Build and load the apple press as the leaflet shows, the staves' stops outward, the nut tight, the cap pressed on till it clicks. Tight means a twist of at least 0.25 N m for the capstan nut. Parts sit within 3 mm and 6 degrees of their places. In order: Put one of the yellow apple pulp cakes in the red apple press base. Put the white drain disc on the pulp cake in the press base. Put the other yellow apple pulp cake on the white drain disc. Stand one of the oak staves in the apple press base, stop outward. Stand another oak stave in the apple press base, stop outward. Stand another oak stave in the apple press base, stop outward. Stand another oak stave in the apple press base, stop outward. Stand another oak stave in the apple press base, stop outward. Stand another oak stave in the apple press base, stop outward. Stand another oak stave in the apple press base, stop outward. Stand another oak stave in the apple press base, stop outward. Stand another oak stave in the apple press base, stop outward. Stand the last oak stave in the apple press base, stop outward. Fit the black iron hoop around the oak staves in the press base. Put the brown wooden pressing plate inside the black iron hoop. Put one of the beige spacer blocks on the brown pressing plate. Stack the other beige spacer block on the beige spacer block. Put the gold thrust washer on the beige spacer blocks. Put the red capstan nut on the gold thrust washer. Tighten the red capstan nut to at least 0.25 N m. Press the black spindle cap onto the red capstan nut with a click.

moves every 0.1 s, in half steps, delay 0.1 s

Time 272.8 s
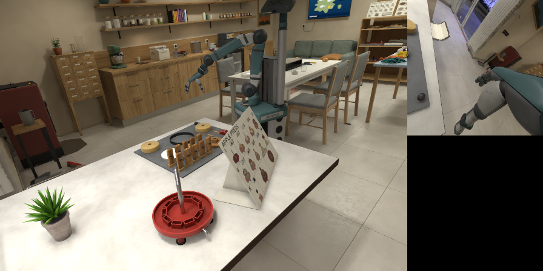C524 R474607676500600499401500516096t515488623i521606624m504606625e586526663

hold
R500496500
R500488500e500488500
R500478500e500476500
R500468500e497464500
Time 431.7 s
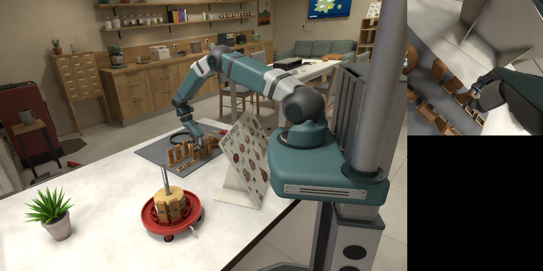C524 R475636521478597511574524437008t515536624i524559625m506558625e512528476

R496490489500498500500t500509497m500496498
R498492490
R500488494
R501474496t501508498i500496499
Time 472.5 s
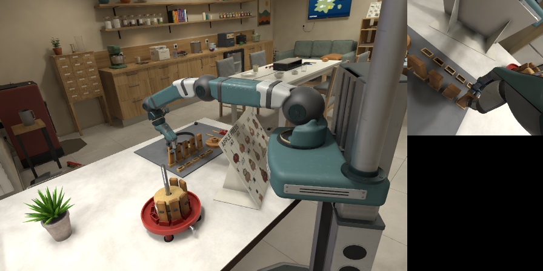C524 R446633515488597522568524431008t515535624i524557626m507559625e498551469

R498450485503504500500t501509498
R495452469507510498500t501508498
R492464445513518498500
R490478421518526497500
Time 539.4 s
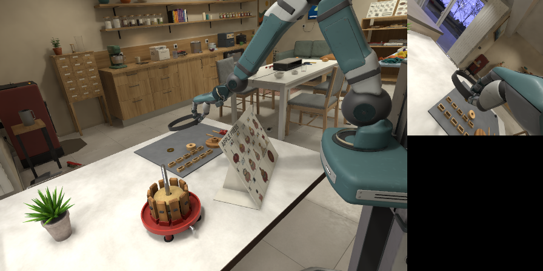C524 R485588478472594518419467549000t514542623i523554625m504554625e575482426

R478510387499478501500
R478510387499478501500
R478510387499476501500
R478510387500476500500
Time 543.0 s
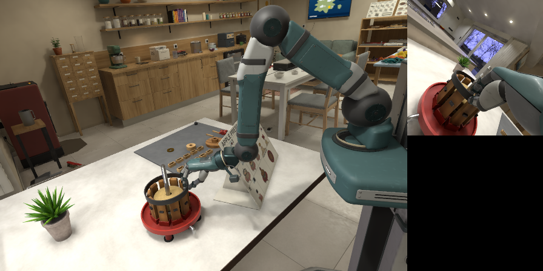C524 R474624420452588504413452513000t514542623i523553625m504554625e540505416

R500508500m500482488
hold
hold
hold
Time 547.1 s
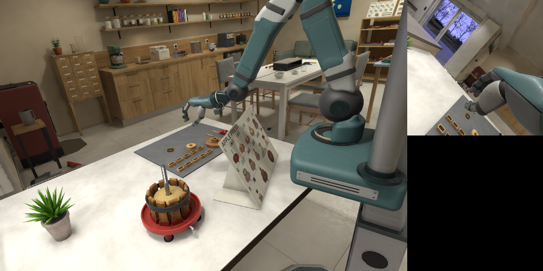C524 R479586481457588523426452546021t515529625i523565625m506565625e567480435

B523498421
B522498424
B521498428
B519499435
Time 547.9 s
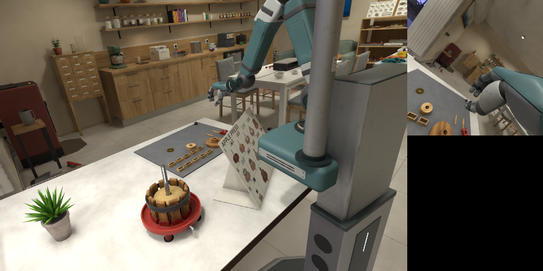C524 R507586541470588538451452573021t515529625i523565625m506565625e568480463

R500498497 B505499481
B502500491
hold
R500500500
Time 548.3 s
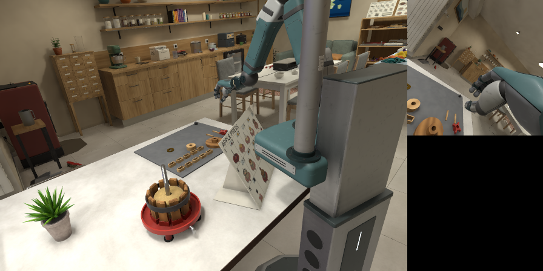C524 R512586546472588539455452575021t515529625i523565625m506565625e569480465

hold
hold
hold
R498512506493502502500t500495500i500504500m500504500
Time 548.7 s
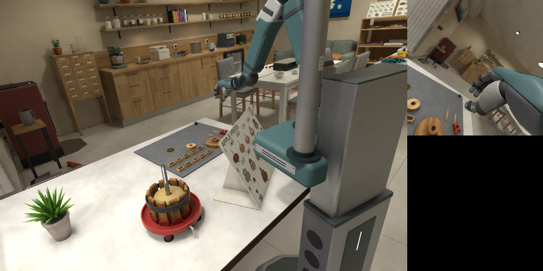C524 R512586546472588539455452575021t515529625i523565625m506565625e569480465

R495528514486506504500t500483500i500516500m500516500
R490546526479510506500t500482500i500517500m500517500
R486560533472514507500m500513500
R485576541464520511500
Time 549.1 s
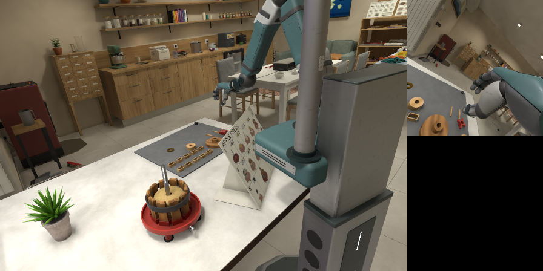C524 R511591549471590533459458581046t515517625i524578626m507578626e566482470

R483590549457526513500
R482600554453530511500
R482604556454532510500
R482602554456532507500
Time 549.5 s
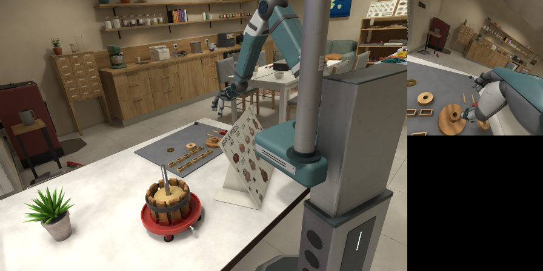C524 R506610557468594510477482596057t515511625i523583625m507583626e558493485

R484596548461530505500
R489588536472524505500
R494578524483516504500
R499560513493510502500
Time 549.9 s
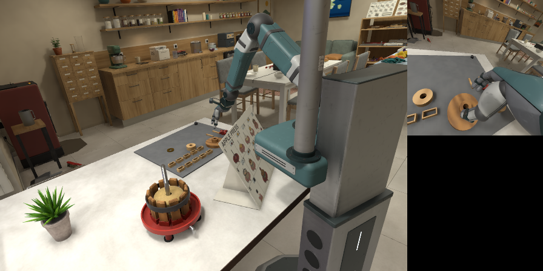C524 R502631566463593490498510599057t515511625i523583625m507583626e551508499

R503544505497504500500
R503522503
hold
hold
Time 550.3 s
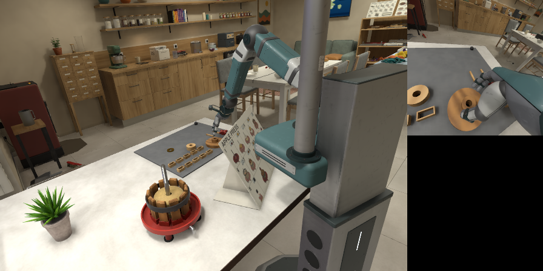C524 R502640568462592488502514599057t515511625i523583625m507583626e549516503

hold
hold
R500514500
R501528499
R500538500
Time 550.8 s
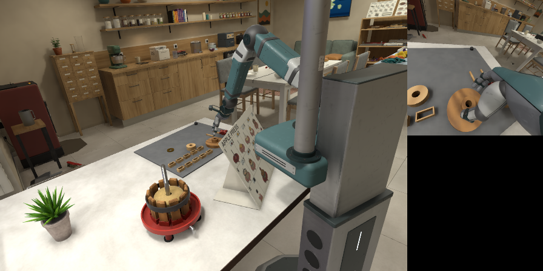C524 R502641568462592488502514599057t515511625i523583625m507583626e549517504

R501538501t500506500i500495500m500495500
R503538500
R501532501t500506500i500495500m500495500
R500518500t500505500i500495500m500494500
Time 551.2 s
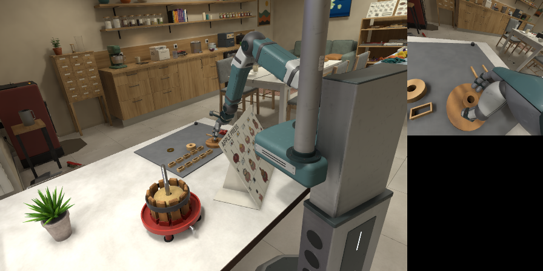C524 R502649568462592488502514599050t515514625i523579625m506579626e547523506

Ri500495500m500495500
Rt500504500i500495500m500495500
Rt500504500i500495500m500495500
Rt500501500i500495500m499495500
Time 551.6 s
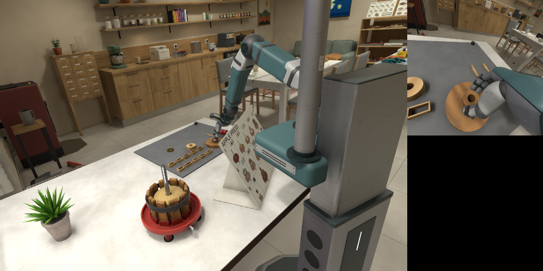C524 R502651568462592489502513599040t515519625i523573625m507574625e547524507

Rt500499500i500495500m499496500
Ri500495500m499501501
Rt500505499i500499500m500499500
Rt501513498i500496499m500496499
Rt501520496i499492498m500493498
Rt501520495i499490497m499491497
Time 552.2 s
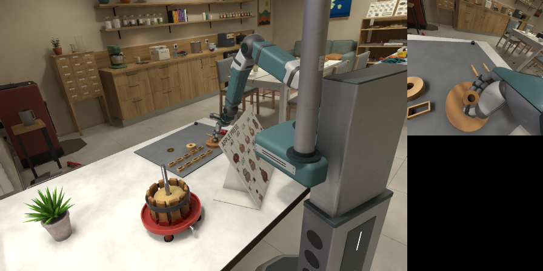C524 R502651568462592488502513599032t515521624i524568626m507570625e547524507

Rt501521495i499489497m499490497
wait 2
R499482499
R500462497
R498446493
R496440483500498500500t502514497i498492498m500494499
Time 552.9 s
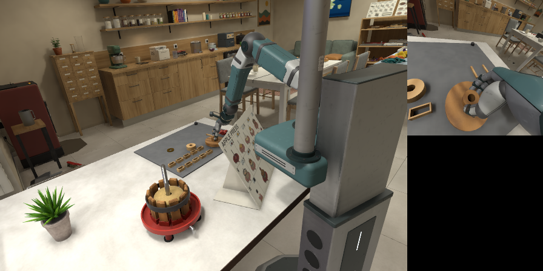C524 R502646568462592488502514599031t514522624i524568625m506569624e548519505

R491446465500496500500t502516497
R487456446500492500500t503518496i498490498m500492498
R481458422500488500500t503520495i498489497m500491497
R477452402499486499500
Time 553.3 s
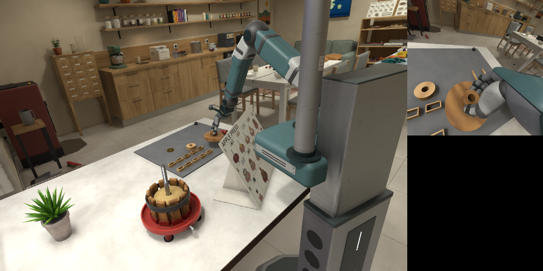C524 R501637561463592487499513599031t515522624i524568626m506569625e549511500

R475448390499484499500
R472444384500482500500
R470444383500480500500
R470444383499478499500
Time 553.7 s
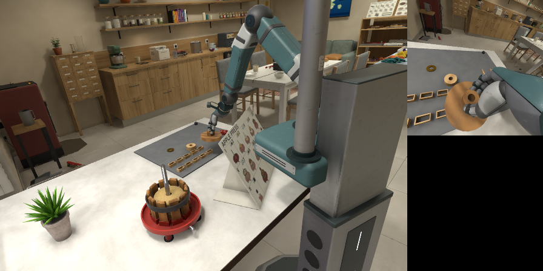C524 R496625536464592483486513598031t515522624i523568626m506569625e549495483

R469444381499478499500
R469444381497476500500
R470444380500474500500
R469444379500474500500
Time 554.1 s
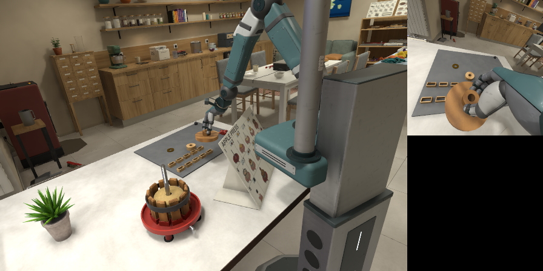C524 R491613513468592477470513594031t515522624i523568626m506569625e554485467

R469444379497474500500
R467444380497472500500
R469444379499470499500
R469444379499470499500
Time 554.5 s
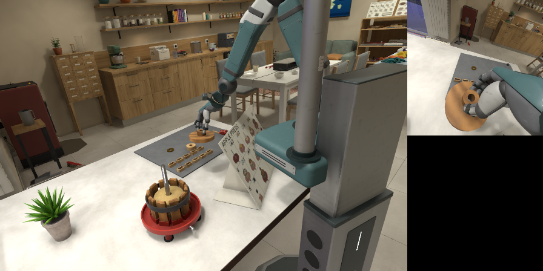C524 R486603491472592472454513588031t515522624i523568626m506569625e560480456

R466446376499468501500
R461450375499468501500
R453458375497468500500
R444466376499468499500
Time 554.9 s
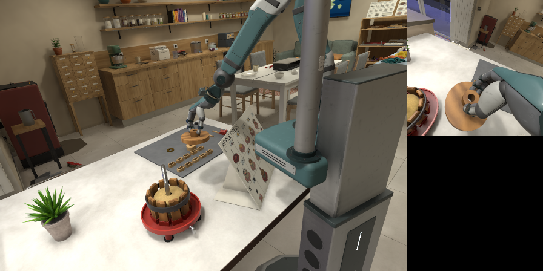C524 R481592467479592467436513576031t515522624i523568626m506569625e569476446

R434476378499468501500
R428484380499470501500t501519495
R427492390499474501500
R429496399499476501500
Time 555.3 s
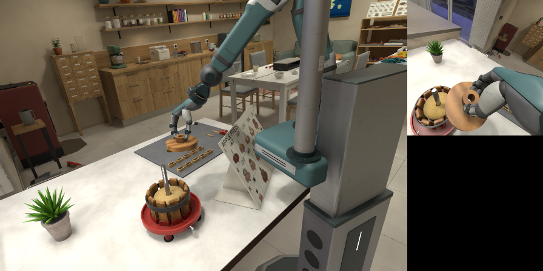C524 R468587444488592463420513559031t515522624i523568626m506569625e565477442

R441500416499482501500
R456506435499488501500
R473516458499492501500
R486526477
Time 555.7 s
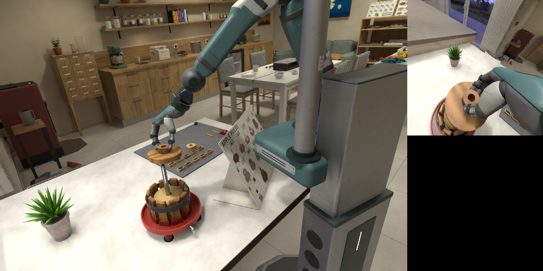C524 R457588427493592461413513548031t515522624i523568626m506569625e555480439

R494520489
hold
R501500499500500500500
hold
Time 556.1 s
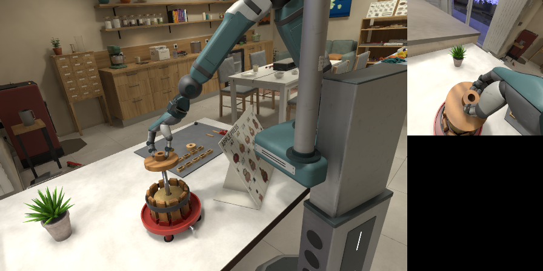C524 R455591424493592461412513546031t515522624i523568626m506569625e551482438

hold
hold
R499502499506492500500
R497506500510484501500
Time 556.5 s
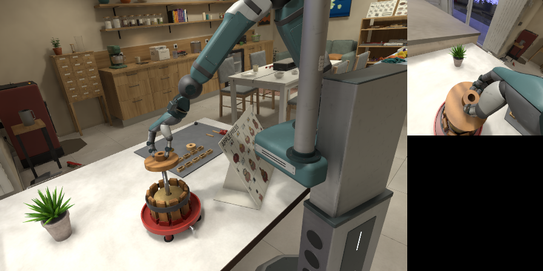C524 R455591424494592461412513546031t515522624i523568626m506569625e551482438

R497514500510486501500
R499520499504492501500
R501530499
R500540500
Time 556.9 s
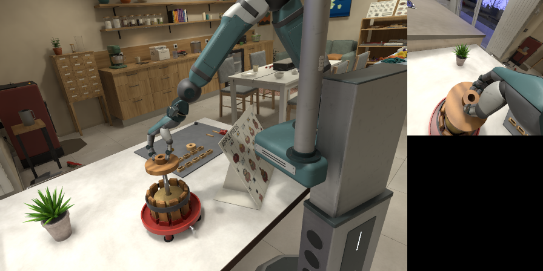C524 R454595424496594466408510539031t515522624i523568626m506569625e548483438

R500554500500500500500
R500566500
R501572501
R501570501
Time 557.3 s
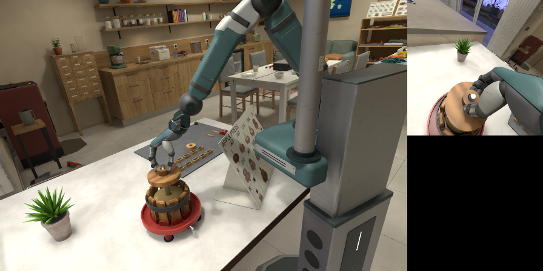C524 R454609424497594466408511539031t515522624i523568625m506568625e538489437

R501566501
R500560500
R500544500
R501528501
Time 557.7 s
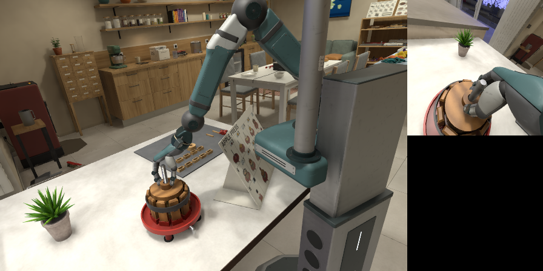C524 R454621424497594466408511539031t515522624i523568625m506568625e531494436

R501512501
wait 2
Rt501515497i499492498m500493497
Rt500505499i500497499m500498499
Rt500499500i500501500m500501500
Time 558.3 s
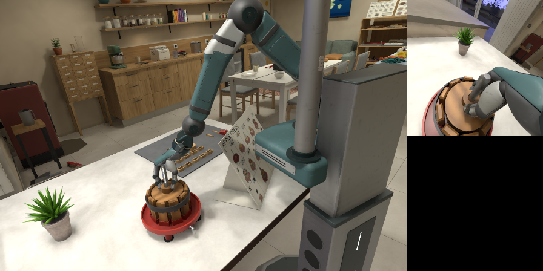C524 R454624424496594466408510539031t515522624i524568626m506569625e529496436

Rt500497500i500503500m500503500
R500500500t500495500i500505500m500505500
Rt500491500i500511500m500510500
Rt500494500i500508500
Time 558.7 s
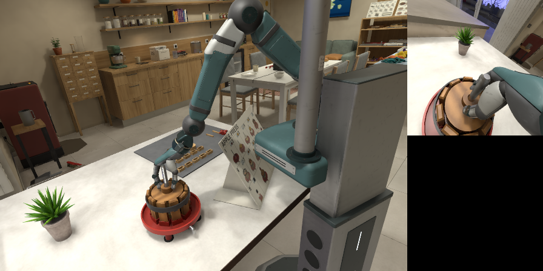C524 R454624424496594466408510539043t514516624i524574626m506575625e529496436

Rt501498500m501505500
hold
hold
R500496500
R500480503
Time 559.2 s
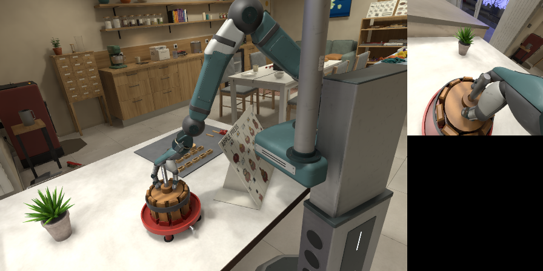C524 R454624424496594466408510539050t515514624i524579626m507579625e529496436

R502460507500502500500
R502436510
R502418510
R500416503501500499500
